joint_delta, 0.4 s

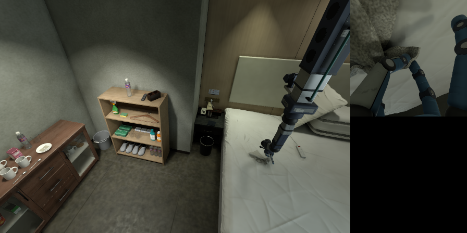R joints -4 -7 72 47 -56 48, 212 -143 41, 3 -41 -91, 6 -91 41, 0, tips 0 -7 149, 90 0 145, 0 9 148, -100 0 140. Torso joints 474. Base. Camera -1165 757 1529, 79 13 -60, 16 -99 0

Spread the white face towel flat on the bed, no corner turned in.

R829553503227408458500t500533476i501500500m500458465r499500499 B500500500
